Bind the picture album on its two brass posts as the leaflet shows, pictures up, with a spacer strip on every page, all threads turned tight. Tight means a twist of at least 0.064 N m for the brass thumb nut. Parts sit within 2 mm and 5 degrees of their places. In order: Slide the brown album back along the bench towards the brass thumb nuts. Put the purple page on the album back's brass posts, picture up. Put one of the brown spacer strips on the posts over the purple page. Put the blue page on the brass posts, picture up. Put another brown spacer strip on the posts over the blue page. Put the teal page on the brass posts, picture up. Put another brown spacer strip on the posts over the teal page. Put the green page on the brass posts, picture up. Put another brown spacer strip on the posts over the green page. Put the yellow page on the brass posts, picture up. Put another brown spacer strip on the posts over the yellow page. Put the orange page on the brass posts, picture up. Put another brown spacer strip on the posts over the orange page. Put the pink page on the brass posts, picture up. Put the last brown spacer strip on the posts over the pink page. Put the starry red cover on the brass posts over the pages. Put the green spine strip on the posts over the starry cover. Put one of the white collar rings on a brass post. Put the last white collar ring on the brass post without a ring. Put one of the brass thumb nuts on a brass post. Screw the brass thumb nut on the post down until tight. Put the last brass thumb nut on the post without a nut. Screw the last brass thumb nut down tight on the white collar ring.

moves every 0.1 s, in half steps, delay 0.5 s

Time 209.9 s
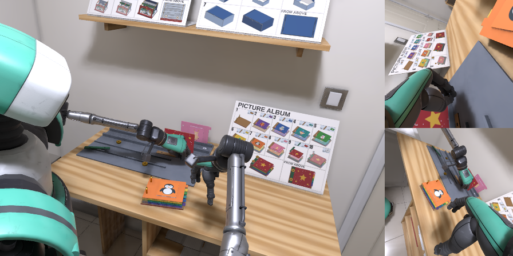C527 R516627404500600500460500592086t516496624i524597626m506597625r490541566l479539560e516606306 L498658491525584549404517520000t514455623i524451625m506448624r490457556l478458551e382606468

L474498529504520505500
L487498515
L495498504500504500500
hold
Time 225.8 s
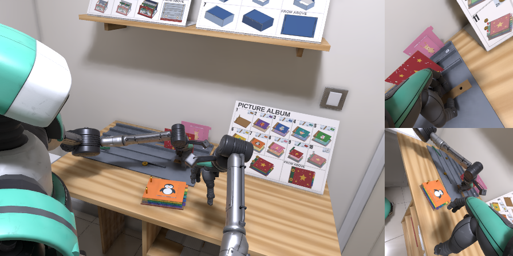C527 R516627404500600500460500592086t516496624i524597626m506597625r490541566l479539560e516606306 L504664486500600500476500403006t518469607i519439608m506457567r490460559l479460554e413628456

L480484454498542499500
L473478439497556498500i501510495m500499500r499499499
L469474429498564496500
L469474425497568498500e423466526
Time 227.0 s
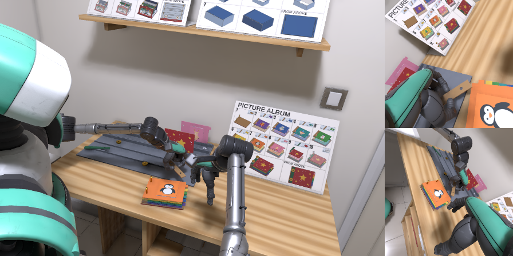C527 R516627404500600500460500592086t515496624i524597626m506597625r490541566l479539560e516606306 L493655461502600499414501449007t518469607i518439608m506455563r490458556l478459551e388618464

L488498484
hold
L500500500497502501500
hold
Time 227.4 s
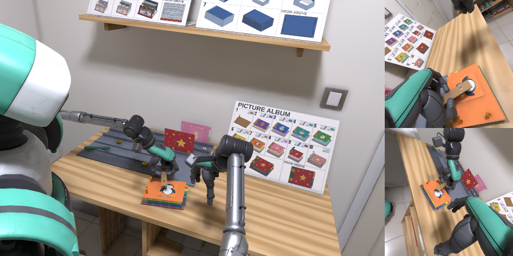C527 R516627404500600500460500592086t516496624i524597626m506597625r490541566l479539560e516606306 L483653446501600497400501496007t518469607i518439608m506455563r490458556l478459551e376605467

hold
L494500499
L487500499497500501500
L475504500494502503500
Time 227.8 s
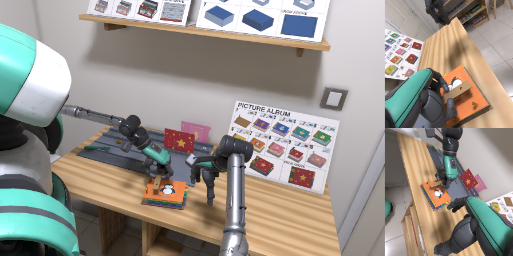C527 R516627404500600500460500592086t515496624i524597626m506597625r490541566l479539560e516606306 L480653442501600496401502511007t518469607i518439608m506455563r490458556l478459551e373600468

L468506500492504502500
L469510498494504503500
L476510498494502503500
L485508498
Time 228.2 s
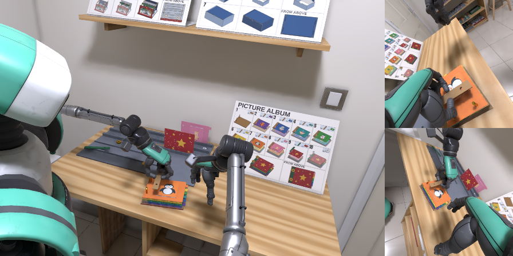C527 R516627404500600500460500592086t516496624i524597626m506597625r490541566l479539560e516606306 L479653442501600495401502512007t518469607i518439608m506455563r490458556l478459551e373599468

L493506501
hold
hold
hold
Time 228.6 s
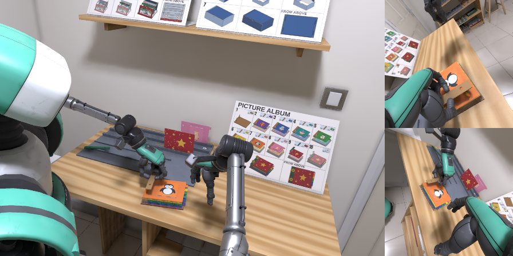C527 R516627404500600500460500592086t516496624i524597626m506597625r490541566l479539560e516606306 L474654442499600491401500514007t518469607i518439608m506455563r490458556l478459551e370587469

L500502500499502502500
L500504500497502501500
L500506500
L500508500
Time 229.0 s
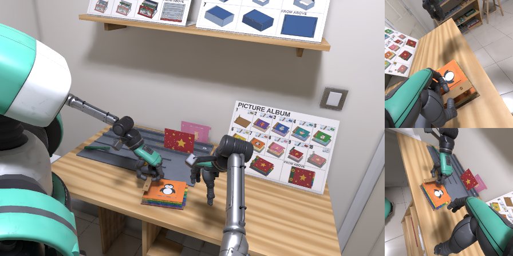C527 R516627404500600500460500592086t515496624i524597626m506597625r490541566l479539560e516606306 L471656441498599489401500515007t518469607i518439608m506455563r490458556l478459551e370583469

L500510500
L500510500
hold
hold
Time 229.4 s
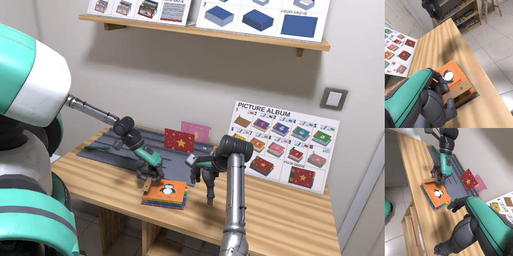C527 R516627404500600500460500592086t516496624i524597626m506597625r490541566l479539560e516606306 L472656441497599488401499515007t518469607i518439608m506455563r490458556l478459551e370585469

Lt499490494r500499499
hold
L500500500
hold
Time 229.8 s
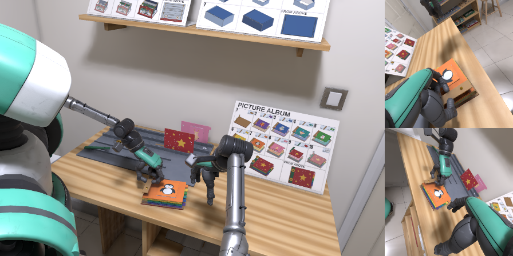C527 R516627404500600500460500592086t516496624i524597626m506597625r490541566l479539560e516606306 L472658441498599488401499515007t518469607i518439608m506455563r490458556l478459551e370587469

L500504500
L500510500497500501500
L500516500495498502500
L500520500493498501500
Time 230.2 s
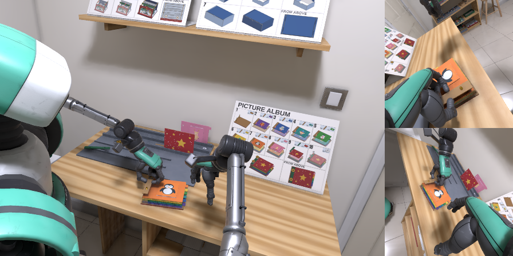C527 R516627404500600500460500592086t515496624i524597626m506597625r490541566l479539560e516606306 L472658441497599488401499515007t518469607i518439608m506455563r490457556l478459551e370587469

L500516500t500495498i501506498
Lt501500500i500501500
L498500499t500501500i500499500
Lt500502500i500498499
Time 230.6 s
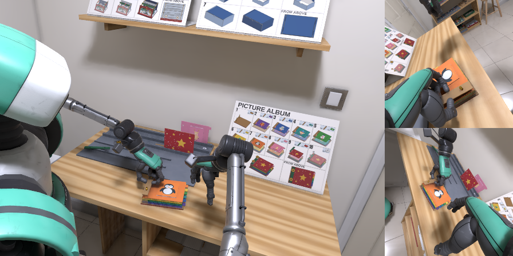C527 R516627404500600500460500592086t516496624i524597626m506597625r490541566l479539560e516606306 L472659441497599487401499515007t518469607i518439608m506455563r490457556l478459551e370588469

Lt500503500i500497500
Lt499506500i499493500m500501504r500501504l500501502
Lt499507501i499492500m500502507l501502505
Lt499505500m500502508r500502507l500501504
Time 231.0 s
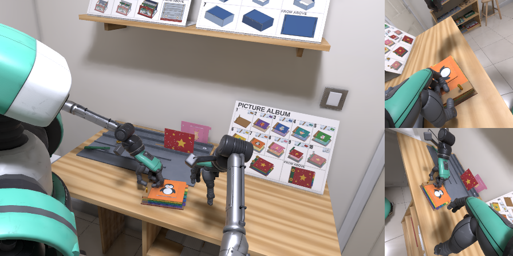C527 R516627405500600500460500592086t515496624i524597626m506597625r490541566l479539560e516606306 L472662441497599484401500514007t518469607i518439609m506455563r490457556l478459551e370590468

Lt500502499m500500506
Lm500500504r500500504l500500502
Lr500500503
Lr500500504l501500502
